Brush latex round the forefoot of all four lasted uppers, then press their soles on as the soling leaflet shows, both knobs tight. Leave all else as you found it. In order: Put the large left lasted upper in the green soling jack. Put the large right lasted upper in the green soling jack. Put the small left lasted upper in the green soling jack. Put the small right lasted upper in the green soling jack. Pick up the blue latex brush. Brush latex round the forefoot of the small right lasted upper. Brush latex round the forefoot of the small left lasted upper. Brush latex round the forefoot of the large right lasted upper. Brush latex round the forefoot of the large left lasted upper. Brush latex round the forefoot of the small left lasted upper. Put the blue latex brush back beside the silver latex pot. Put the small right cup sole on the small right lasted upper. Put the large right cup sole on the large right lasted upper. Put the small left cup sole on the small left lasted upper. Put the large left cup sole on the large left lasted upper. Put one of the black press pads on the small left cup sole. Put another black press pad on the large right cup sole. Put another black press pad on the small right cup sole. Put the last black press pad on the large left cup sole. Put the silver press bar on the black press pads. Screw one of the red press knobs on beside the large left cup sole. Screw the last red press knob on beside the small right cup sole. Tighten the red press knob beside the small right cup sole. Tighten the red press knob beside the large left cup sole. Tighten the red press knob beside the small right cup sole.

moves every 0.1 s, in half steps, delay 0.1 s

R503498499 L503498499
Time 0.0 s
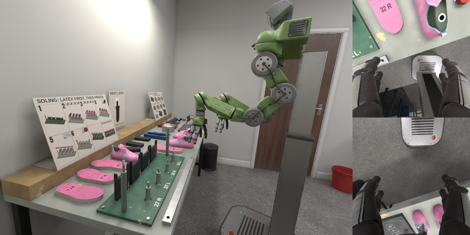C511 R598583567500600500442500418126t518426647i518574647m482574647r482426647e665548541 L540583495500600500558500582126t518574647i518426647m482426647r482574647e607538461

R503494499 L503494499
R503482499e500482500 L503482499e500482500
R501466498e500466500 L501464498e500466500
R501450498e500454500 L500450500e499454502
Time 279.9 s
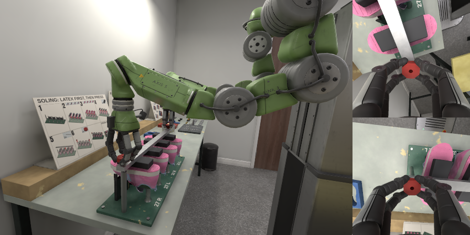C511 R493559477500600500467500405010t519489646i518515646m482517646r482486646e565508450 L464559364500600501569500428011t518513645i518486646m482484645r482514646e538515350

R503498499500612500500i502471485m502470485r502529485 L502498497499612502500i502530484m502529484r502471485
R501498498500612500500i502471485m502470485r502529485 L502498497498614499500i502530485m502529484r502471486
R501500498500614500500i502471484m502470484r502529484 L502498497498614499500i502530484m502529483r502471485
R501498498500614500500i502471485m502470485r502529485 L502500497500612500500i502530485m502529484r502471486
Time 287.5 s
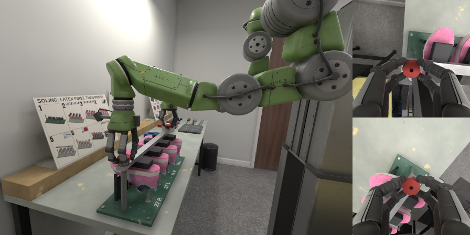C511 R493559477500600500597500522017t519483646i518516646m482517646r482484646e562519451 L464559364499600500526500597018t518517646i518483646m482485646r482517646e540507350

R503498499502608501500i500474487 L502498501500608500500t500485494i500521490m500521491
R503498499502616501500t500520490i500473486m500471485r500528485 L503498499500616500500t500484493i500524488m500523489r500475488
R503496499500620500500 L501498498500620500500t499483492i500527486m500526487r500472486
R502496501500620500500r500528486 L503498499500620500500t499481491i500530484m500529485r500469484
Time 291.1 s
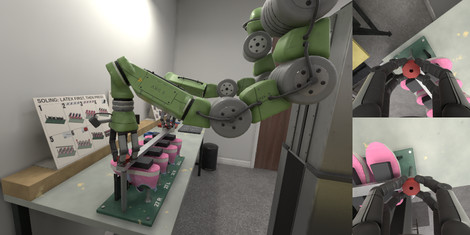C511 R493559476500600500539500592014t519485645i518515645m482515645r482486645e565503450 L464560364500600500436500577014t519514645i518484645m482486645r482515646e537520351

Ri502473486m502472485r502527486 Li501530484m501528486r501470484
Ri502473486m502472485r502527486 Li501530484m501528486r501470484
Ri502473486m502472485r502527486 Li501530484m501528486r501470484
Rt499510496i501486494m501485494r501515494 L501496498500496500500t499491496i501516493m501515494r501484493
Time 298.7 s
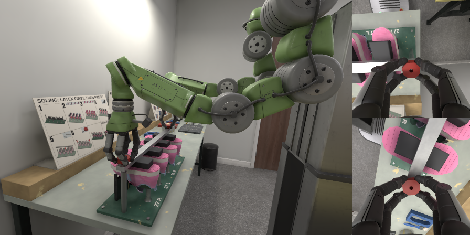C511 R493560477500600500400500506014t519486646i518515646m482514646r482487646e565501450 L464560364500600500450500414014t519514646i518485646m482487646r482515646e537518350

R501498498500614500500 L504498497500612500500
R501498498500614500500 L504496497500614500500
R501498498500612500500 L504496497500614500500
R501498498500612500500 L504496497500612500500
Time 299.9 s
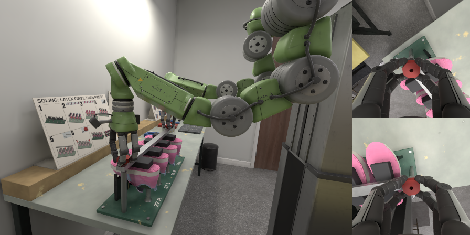C511 R493560476500600499540500592014t519486646i518515646m482515646r482487646e565505450 L464560364500600500436500577014t519515646i518485646m482487646r482515646e537520350

R503498499500500500500 Li501531483m501528485r501470484
Li501531483m501528485r501470484
Li501531483m501528485r501470484
Li501531483m502528485r502470484
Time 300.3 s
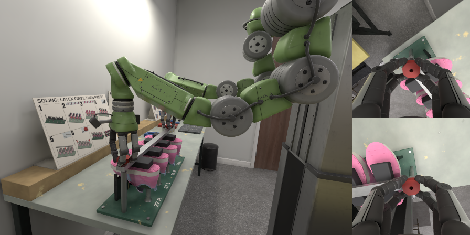C511 R493560476500600499540500592014t519486646i518515646m482514646r482487646e565505450 L464560364500600500436500577014t519514646i518485646m482487646r482515646e537520350

Rt499518491i501474487m501474486r501526486 Lt499483492i501527486m501525488r501474487
R502498501500496500500t500508497i500488496m500489496r500512496 L501496498500496500500t499493497i501512495m501511496r501488496
R502498501500492500500t500499500i500500501m500500501r500500501 L501496498500494500500t500501500i500500501m500500501r500500501
Rt500499500i500501500m500501500r500499500 L501496498499494502500t500501500i500499500m500499500r500501500
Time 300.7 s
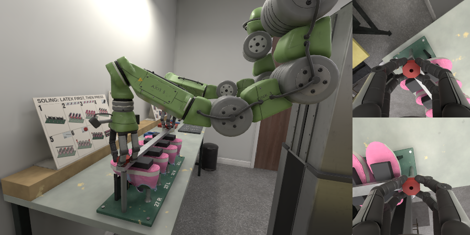C511 R493559476500600499537501593016t519484646i518516647m482515646r482485647e565505450 L464560364500600500434500575016t519516646i518484647m482486647r482516647e537519350

R500498500500494500500t500499499i500501499m500502499r500499499 L501498498499494502500t500501499i500498499m500499499r500501499
R500500500500466500500t500499500i500502499m500502499r500499499 L501498498500466500500t500501499i500498499m500499499r500501499
R501498498500428500500t500496500i500504500m500504500r500497500 L501498498500426500500t500503499i500496499m500496499r500504499
R503498499502400501500t499491500i500508500m500509500r500491499 L501498498500400500500t500508500i500492500m500491500r500508500
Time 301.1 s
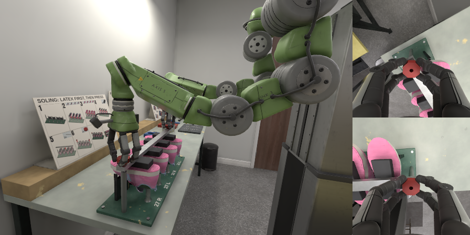C511 R493559477500600499513501599021t519482646i518519646m482518646r482481647e564506450 L464559364500600500418500557021t519519646i518481646m482482646r482518646e537518350

R503498499502390501500t499493500m500510500r500491499 L503500499500390500500t499507501i500494501m500491500r500509500
R501500498500388500500i500504500 L503500499500388500500t499504501m500493500r500507500
R501498498500388500500m500502500r500498500 L503500499500388500500i500499500m500498500r500502500
R502500501500390500500m500499500r500501500 L503498499500388500500m500501500r500499500
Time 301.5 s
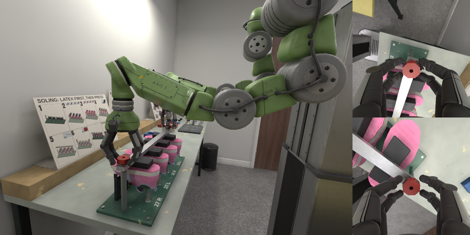C511 R493559476500600500439500580034t519475646i518525646m482527646r482473646e564509450 L464559364500600500402500482034t518525647i518475647m482473646r482527646e538514350

R502498501500390500500 L503498499500388500500
R503498499500388500500 L502498501500388500500
R503498499500388500500 L502498501500388500500
R503500499498388499500 L503498499499388502500
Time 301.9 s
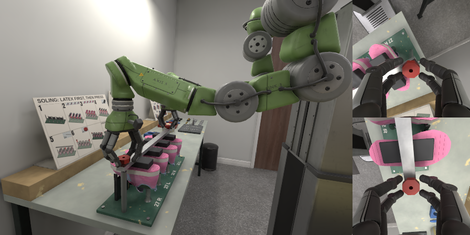C511 R493559476500600500401500513034t519475646i518525646m482526646r482475646e564512450 L464559364500600500445500417033t518525647i518475646m482475646r482525646e539509350

R502498501500388500500 L503500499499388502500
R503498499500388500500 L503500499502388501500
R503498499500390500500 L503500499502388501500
R501500498500390500500 L503498499500388500500
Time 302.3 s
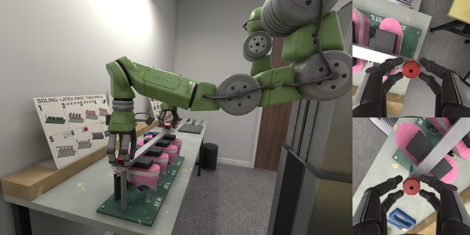C511 R493559477500600500421500438034t519475646i518525646m482526646r482475646e563515451 L464560364500600500521500402033t518525647i518475646m482475646r482525646e540505350

R503500499500390500500 L502498501500390500500
R503500499500388500500 L503498499500388500500
R502498501500388500500 L501498498501388503500
R503498499500388500500 L501498498501388503500
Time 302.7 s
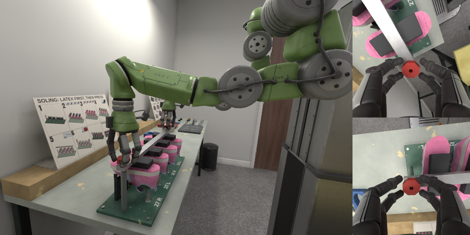C511 R493560477500600500488500401034t519475646i518525646m482526646r482475646e562518451 L464560364500600499584500446033t518525647i518475646m482475646r482525646e540501350

R501498498500388500500 L503498499500388500500
R503500499500388500500 L503498499500388500500
R501498498499388502500 L502498501500388500500
R503498499499388502500e504486500 L502500501502388501500e497548501
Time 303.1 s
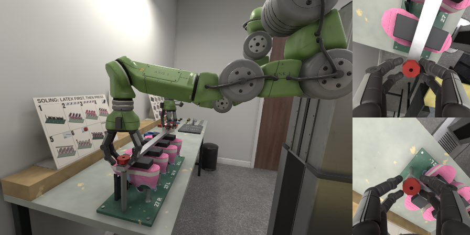C511 R493559477500600499563500422034t519475646i518525646m482526646r482475646e561521451 L464559364500600499597500523033t518525647i518475646m482475646r482525646e540499350

R503498499500390500500 L503500499502388501500
R503500499502390501500 L504498497499388502500
R501498498502388501500e500498500 L503498499500386500500e497512501
R502498501500388500500 L502498501500386500500
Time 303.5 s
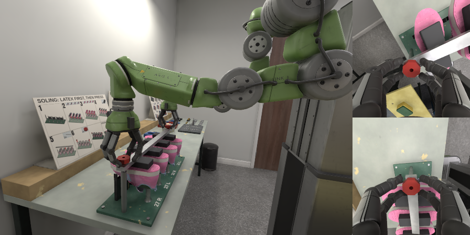C511 R493559477500600500599500490034t519475646i518525646m482526646r482475646e562519451 L464559364500600500552500586033t518525647i518475646m482475646r482525646e540504350

R503498499500390500500 L501498498500390500500
R503500499499424502500 L503498499500424500500
R503500499500466500500 L503500499500466500500
hold
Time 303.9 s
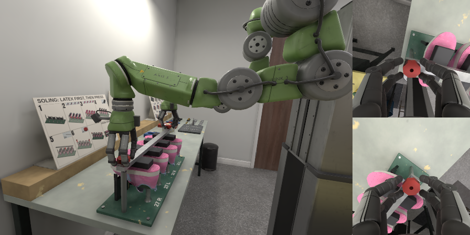C511 R493560477500600500591500542034t519475646i518525646m482526646r482475646e562520451 L464560364500600500500500600033t518525647i518475646m482475646r482525646e540503350

hold
R500498500501504503500t500501500i500499500 L503498499499506502500t500498500i500501500m500501500r500499500
R500498500501508503500t500504500i500496500m500496500r500504500 L503498499499508502500t500495500i500505500m500505500r500496500
L502500501500506500500t500495500
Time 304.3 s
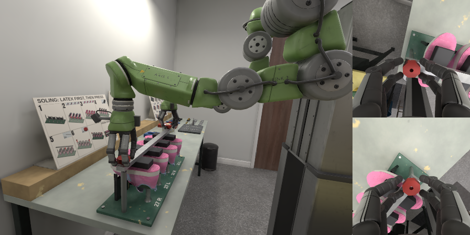C511 R492559477499600500591500540032t519476646i518524646m482525646r482475646e562521451 L464559364500600499503501600030t518523647i518477646m482476646r482524646e540503350

Rt500504501i500496501m500496501r500504501 Lt500495500i500505500m500505500r500496500
Rt500504501i500496501m500497501r500504501 Lt500495500i500505500m500505500r500496500
Rt500505500i500495500m500496500r500504500 Lt500495500i500504500m500505500r500496500e500516500
Rt500506500i500494500m500495500r500505500 Lt500495500i500505500m500505500r500496500e500516500
